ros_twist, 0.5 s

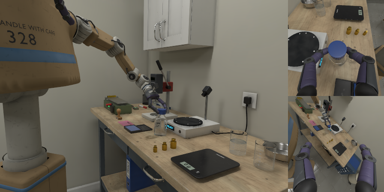R 277 -15 525, 21 87 -45, 93 -4 36, 126, tips 0 -74 146, 0 74 147. L 336 582 137, 63 -44 -64, -57 -82 0, 39, tips 0 32 145, 0 -23 146. Camera 558 -469 380, -29 94 -15, 95 30 1

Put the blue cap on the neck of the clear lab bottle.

right_twist: {linear: {x: 0.000, y: 0.000, z: 0.000}, angular: {x: 0.00, y: 0.00, z: 0.00}}
right_gripper: {position: 0.126}
right_thumb: {thumb_x: 0.000, thumb_y: 0.000, thumb_z: 0.000}
right_index: {index_x: 0.000, index_y: 0.000, index_z: 0.000}
left_twist: {linear: {x: 0.004, y: -0.002, z: -0.003}, angular: {x: -0.17, y: -0.26, z: 0.00}}
left_gripper: {position: 0.049}
left_thumb: {thumb_x: 0.000, thumb_y: 0.070, thumb_z: 0.019}
left_index: {index_x: 0.000, index_y: -0.095, index_z: 0.044}
